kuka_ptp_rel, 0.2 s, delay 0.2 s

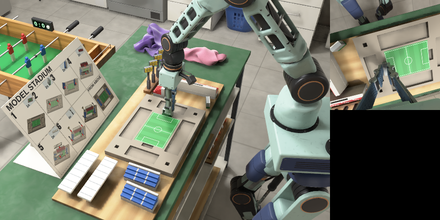R joints -5 33 -31 119 34 35 -30, 431 -143 69, 4 3 -100, 34 94 4, 13. Torso joints 405. Base. Camera 379 912 1016, 5 -74 -67, -100 -7 0

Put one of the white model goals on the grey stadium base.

PTP_REL {A1 0.12, A2 0.21, A3 0.12, A4 -0.09, A5 0.09, A6 -0.08, A7 -0.07}
GRIP(7.4)
